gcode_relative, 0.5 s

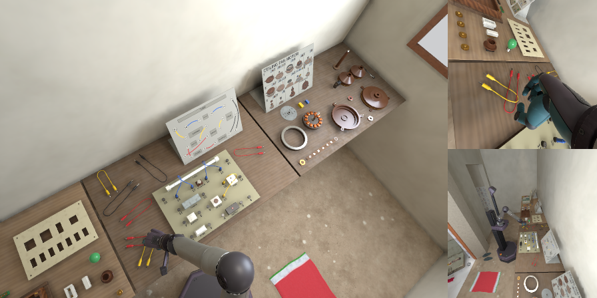R 459 189 113, 0 0 -100, 50 86 0, 9, tips 18 30 107, 18 64 108, 6 43 74, -10 40 66, -21 39 60. Base. Camera 355 14 1323, 35 -20 -91, -31 -95 9

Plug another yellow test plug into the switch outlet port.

G91 G1 X-45.4 Y54.2 Z-51.2 A8.9 B14.7 C1.7 S8.8
